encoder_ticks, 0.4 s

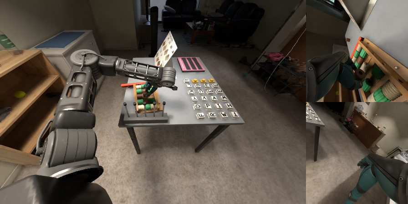R joints 22 115 -14 132 89 -52 43, 432 -365 162, 0 0 -100, 100 0 0, 96, tips 15 -12 123, 21 106 124, 4 106 125, -13 107 122. L joints 137 73 -143 111 71 -115 88, 377 519 91, -56 10 -82, -28 -96 7, 18, tips 14 -24 124, 15 -69 125, 6 -45 63, -10 -43 56. Torso joints 224. Base. Head 63 49. Camera 195 70 556, 30 59 -75, 89 -45 0
2297,3352,1885,3555,3058,1458,2537,96,15,-12,123,21,106,124,4,106,125,-13,107,122,3609,2883,416,3311,2855,735,3046,18,14,-24,124,15,-69,125,6,-45,63,-10,-43,56,224,0,0,2048,2765,2603

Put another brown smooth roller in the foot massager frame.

2298,3353,1887,3554,3060,1457,2536,96,15,-12,123,21,106,124,4,106,125,-13,107,122,3570,2887,439,3326,2854,739,3074,3,15,-38,121,17,-56,122,7,-45,63,-10,-43,56,222,0,0,2048,2764,2602
